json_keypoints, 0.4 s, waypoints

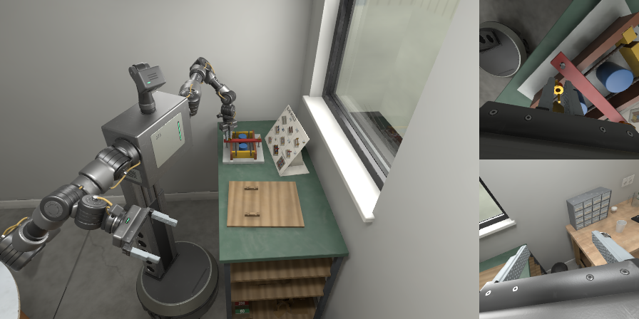R 462 -474 556, 93 21 -31, 21 -98 -1, 110. L 108 616 117, 0 -1 -100, 52 85 -1, 17. Base. Camera 853 -840 1229, -33 71 -62, 91 42 0
{"right": {"points": [350.5, -498.5, 594.1, 447.8, -410.1, 557.1, 475.6, -537.1, 555.5]}, "left": {"points": [107.6, 616.7, 237.4, 117.1, 631.5, 117.3, 98.0, 600.4, 117.5]}, "base": [0.0, 0.0, 0.000]}

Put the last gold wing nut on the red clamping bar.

{"right": {"points": [349.4, -498.1, 594.3, 446.7, -409.7, 557.5, 474.5, -536.7, 555.8]}, "left": {"points": [99.0, 620.6, 237.4, 104.0, 629.3, 117.4, 93.5, 612.2, 117.4]}}
